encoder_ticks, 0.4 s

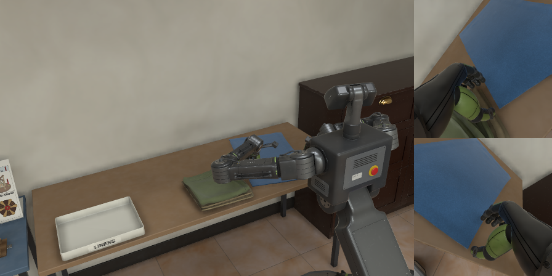R joints 72 45 -84 133 41 -93 88, 403 -129 100, -4 1 -100, 100 -6 -4, 60, tips 15 9 124, 21 84 125, 4 84 125, -12 85 122, -27 87 109. L joints 75 56 -83 117 55 -63 46, 474 174 100, -3 2 -100, -93 36 4, 60, tips 15 -9 124, 21 -84 125, 4 -84 126, -12 -85 122, -27 -87 109. Torso joints 379. Base. Camera -1016 1054 1166, 82 -34 -45, -42 -91 -6
2867,2560,1094,3559,2518,989,3053,60,15,9,124,21,84,125,4,84,125,-12,85,122,-27,87,109,2900,2681,1103,3384,2678,1329,2573,60,15,-9,124,21,-84,125,4,-84,126,-12,-85,122,-27,-87,109,379,0,0,2048

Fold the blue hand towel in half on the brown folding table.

2798,2553,1049,3525,2436,1033,3061,60,15,10,124,21,85,125,4,85,125,-12,85,122,-27,87,109,2846,2669,1058,3344,2628,1399,2562,60,15,-10,124,21,-85,125,4,-84,126,-12,-85,122,-27,-87,109,379,0,0,2048
